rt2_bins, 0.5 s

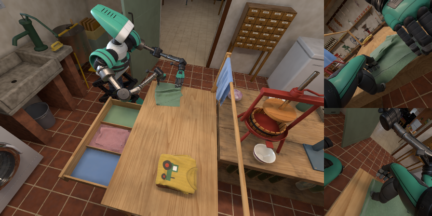R 446 55 815, 0 1 -100, -17 98 1, 50, tips 15 14 124, 21 79 125, 4 79 126, -12 80 122, -28 82 109. L 609 93 808, 7 -35 -94, -16 92 -35, 50, tips 15 -14 124, 21 -79 125, 4 -80 125, -13 -80 122, -27 -82 109. Base. Camera 852 -960 1732, -22 61 -76, 92 39 5

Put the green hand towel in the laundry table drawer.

0 127 131 122 84 121 129 122 128 128 129 128 128 128 128 128 128 128 128 128 128 128 128 128 126 124 125 128 128 121 128 128 128 128 128 128 128 128 128 128 128 128 128 128 128 128 128 128
